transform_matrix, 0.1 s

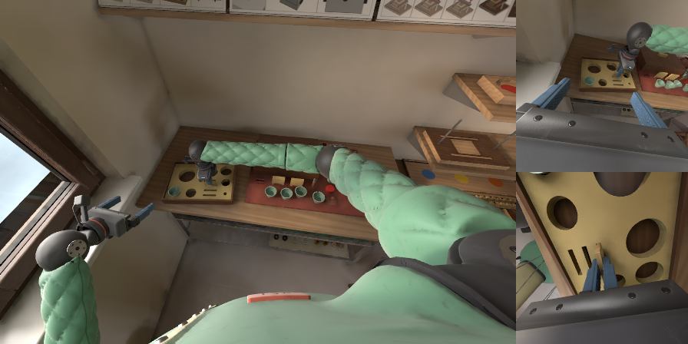R 731 80 63, 0 0 -100, 97 -24 0, 7. L 532 297 286, 78 -37 -50, -43 -90 0, 110. Base. Head -13 52. Camera 134 -15 866, 59 -14 -79, -22 -97 0
right matrix: 0.243 0.970 0.001 0.731 0.970 -0.243 0.003 0.080 0.003 0.001 -1.000 0.063; gripper: 0.007
left matrix: 0.455 -0.433 0.778 0.532 -0.218 -0.901 -0.375 0.297 0.864 0.001 -0.504 0.286; gripper: 0.110
base: 0.000 0.000 0.000
head: -0.226 0.909

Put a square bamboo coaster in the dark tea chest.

right matrix: 0.243 0.970 0.002 0.732 0.970 -0.243 0.003 0.080 0.004 0.002 -1.000 0.061; gripper: 0.005
left matrix: 0.454 -0.433 0.778 0.532 -0.218 -0.901 -0.375 0.297 0.864 0.000 -0.504 0.286
head: -0.224 0.908
